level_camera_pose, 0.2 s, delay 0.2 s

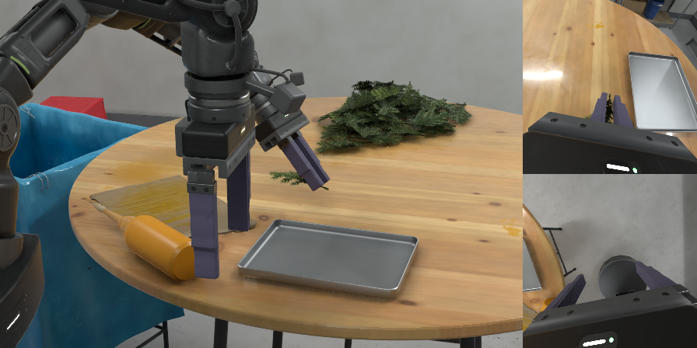R -48 409 862, 0 100 0, -25 0 -97, 110. L 94 581 1479, 56 77 -31, -49 1 -87, 15. Camera 1402, -1 36 93, 100 2 0
R488602465500600500475500403110 L524645620556577469451501413015

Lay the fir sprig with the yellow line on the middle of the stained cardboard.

R488602466500600500475500403110 L499645620555577468450500413011
